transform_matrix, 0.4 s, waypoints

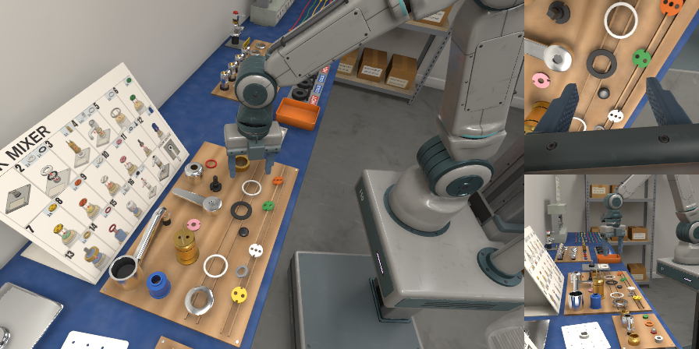R 487 -18 146, -1 0 -100, -98 -20 1, 71. Camera 499 431 641, -6 -66 -75, -100 -1 9
matrix: 0.202 -0.979 -0.006 0.487 -0.979 -0.202 0.000 -0.018 -0.001 0.006 -1.000 0.146; gripper: 0.071

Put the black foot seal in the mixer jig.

matrix: -0.135 -0.991 0.002 0.501 -0.991 0.135 -0.002 0.002 0.001 -0.003 -1.000 0.052
